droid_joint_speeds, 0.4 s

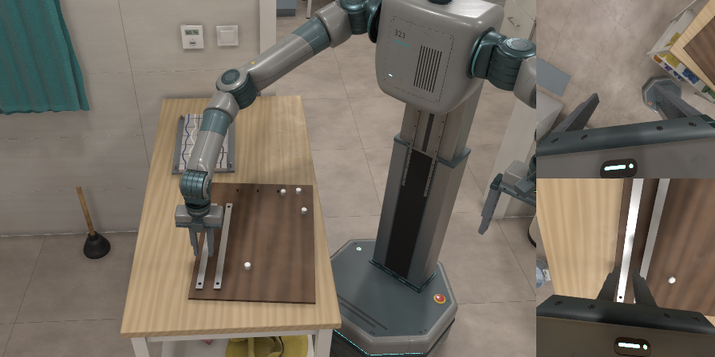R joints 66 25 -85 54 -104 73 -10, 735 -251 60, 0 0 -100, -64 77 0, 31. L joints 86 68 -61 100 93 -115 33, 539 489 476, 0 0 -100, 0 -100 0, 128. Torso joints 895. Base. Camera 1397 626 1262, -56 -52 -65, -68 73 0

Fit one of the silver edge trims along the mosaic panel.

[-0.05, -0.04, 0.00, -0.11, -0.01, -0.07, -0.06, 0.76, 0.00, 0.00, 0.00, 0.00, 0.00, 0.00, 0.00, 0.00, 0.000, 0.000, 0.000, 0.000]
